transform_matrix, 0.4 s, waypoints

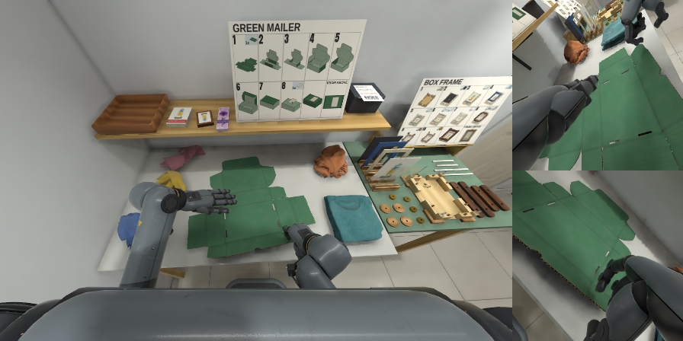R 271 -132 83, -15 -4 -99, 95 26 -15, 24, tips 17 18 108, 26 74 109, 6 44 75, -13 40 67. L 365 167 140, 0 0 -100, -50 87 0, 26, tips 58 -103 74, 33 -143 96, 6 -150 106, -22 -142 100. Base. Head 0 53. Camera 124 -1 714, 60 0 -80, 0 -100 0
right matrix: -0.266 0.953 -0.146 0.271 0.964 0.262 -0.045 -0.132 -0.004 -0.153 -0.988 0.083; gripper: 0.024; thumb: 0.017 0.018 0.108; index: 0.026 0.074 0.109; middle: 0.006 0.044 0.075; ring: -0.013 0.040 0.067
left matrix: -0.866 -0.500 -0.004 0.365 -0.500 0.866 -0.001 0.167 0.004 0.001 -1.000 0.140; gripper: 0.026; thumb: 0.058 -0.103 0.074; index: 0.033 -0.143 0.096; middle: 0.006 -0.150 0.106; ring: -0.022 -0.142 0.100
base: 0.000 0.000 0.000
head: 0.000 0.926

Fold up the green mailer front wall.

right matrix: -0.414 0.904 0.107 0.266 0.910 0.415 0.007 -0.097 -0.038 0.100 -0.994 0.083; gripper: 0.020; thumb: 0.017 0.021 0.107; index: 0.026 0.071 0.109
left matrix: -0.961 -0.278 -0.002 0.395 -0.278 0.961 0.001 0.157 0.002 0.001 -1.000 0.100; index: 0.033 -0.142 0.097; middle: 0.006 -0.152 0.101; ring: -0.022 -0.144 0.096
base: 0.000 0.000 0.001
